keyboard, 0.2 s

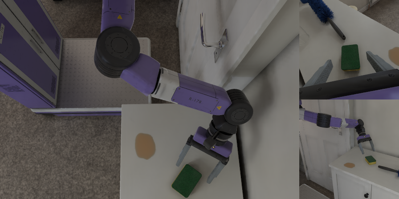R 141 854 34, -33 74 -59, -88 0 48, 97. Camera 941, 0 95 30, 100 0 0

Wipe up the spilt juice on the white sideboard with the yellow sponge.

> a6 f22 s11
